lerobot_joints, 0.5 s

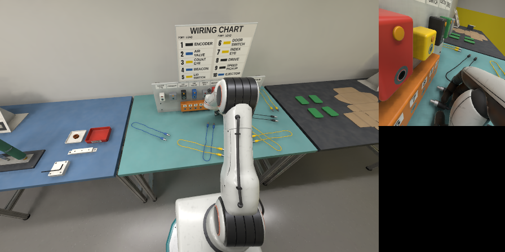R joints 7 42 94 -79 45 133, 747 -208 852, 37 -2 -93, -2 -100 1, 10, tips 24 44 154, 25 89 157, 9 62 105, -14 57 94, -30 55 85. Torso joints 530. Base. Head -8 49. Camera 19 146 1594, 65 -9 -75, -14 -99 0
{"j1.pos": 7.0, "j2.pos": 42.1, "j3.pos": 94.4, "j4.pos": -79.1, "j5.pos": 45.1, "j6.pos": 133.0, "grip.pos": 8, "thumb_x.pos": 24.4, "thumb_y.pos": 43.7, "thumb_z.pos": 154.3, "index_x.pos": 24.7, "index_y.pos": 88.8, "index_z.pos": 156.7, "middle_x.pos": 8.8, "middle_y.pos": 61.6, "middle_z.pos": 105.4, "ring_x.pos": -14.0, "ring_y.pos": 57.0, "ring_z.pos": 94.2, "little_x.pos": -29.7, "little_y.pos": 55.3, "little_z.pos": 84.7, "t1.pos": 530.0, "forward.pos": 0.0, "left.pos": 0.0, "turn_left.pos": 0.0, "pan.pos": -7.8, "tilt.pos": 48.6}

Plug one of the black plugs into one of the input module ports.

{"j1.pos": 6.3, "j2.pos": 41.9, "j3.pos": 94.7, "j4.pos": -78.3, "j5.pos": 45.2, "j6.pos": 133.1, "grip.pos": 8, "thumb_x.pos": 24.3, "thumb_y.pos": 43.6, "thumb_z.pos": 154.3, "index_x.pos": 23.9, "index_y.pos": 90.4, "index_z.pos": 157.0, "middle_x.pos": 8.3, "middle_y.pos": 61.9, "middle_z.pos": 105.6, "ring_x.pos": -14.0, "ring_y.pos": 57.1, "ring_z.pos": 94.2, "little_x.pos": -29.6, "little_y.pos": 55.6, "little_z.pos": 84.1, "t1.pos": 530.0, "forward.pos": -0.1, "left.pos": -0.1, "turn_left.pos": 0.0, "pan.pos": -7.6, "tilt.pos": 48.6}
